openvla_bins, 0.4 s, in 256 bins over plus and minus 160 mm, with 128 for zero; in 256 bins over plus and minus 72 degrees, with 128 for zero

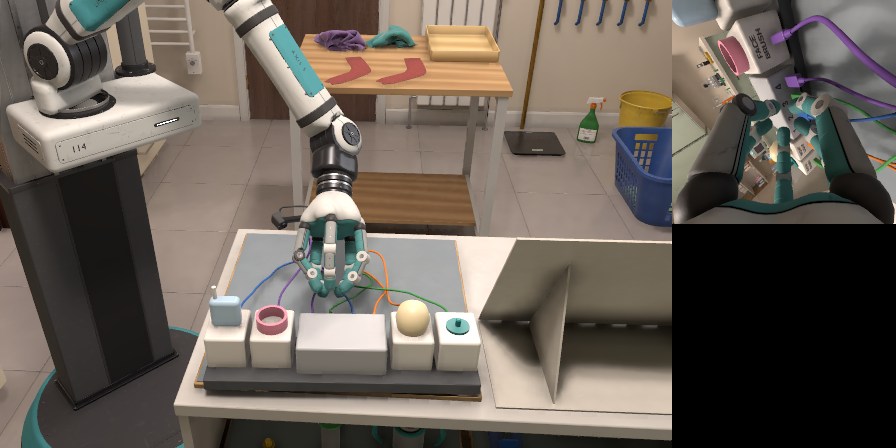R -8 95 992, -3 93 -36, 96 12 24, 27, tips 0 -21 147, 22 -7 147, 12 17 147, -13 17 147, -23 -7 147. Base. Camera 1560, 0 -85 -53

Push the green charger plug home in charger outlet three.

128 144 134 128 126 128 30 128 130 128 126 128 127 128 128 127 129 128 127 130 128 128 128 128 128
